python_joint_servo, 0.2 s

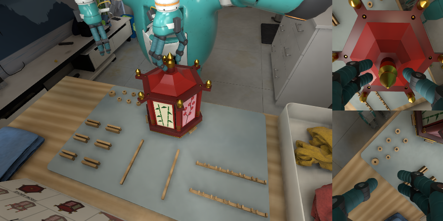R joints 107 76 -70 134 110 -87 33, 327 -168 1048, 3 2 -100, 65 76 3, 30, tips 0 -24 145, 12 23 146, -12 23 147. L joints 99 56 -57 121 -75 100 -124, 358 104 1053, 0 0 -100, -85 53 0, 45, tips 0 32 146, 12 -31 147, -12 -30 146. Torso joints 465. Base. Camera 796 265 1340, -62 -27 -74, -33 94 -7
right.servo_j([1.867, 1.319, -1.218, 2.334, 1.916, -1.527, 0.575])
right.gripper.move(0.030)
right.move_thumb(0.000, -0.024, 0.145)
right.move_index(0.012, 0.023, 0.146)
right.move_middle(-0.012, 0.023, 0.147)
left.servo_j([1.721, 0.982, -0.999, 2.115, -1.312, 1.752, -2.157])
left.gripper.move(0.045)
left.move_thumb(0.000, 0.032, 0.146)
left.move_index(0.012, -0.031, 0.147)
left.move_middle(-0.012, -0.030, 0.146)
torso.move(0.465)
base.move(0.000, 0.000, 0.000)

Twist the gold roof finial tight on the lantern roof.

right.move_thumb(0.000, -0.023, 0.145)
right.move_middle(-0.012, 0.024, 0.147)
left.servo_j([1.751, 0.997, -1.037, 2.117, -1.301, 1.722, -1.685])
left.gripper.move(0.046)
left.move_thumb(0.000, 0.033, 0.146)
left.move_middle(-0.012, -0.031, 0.146)
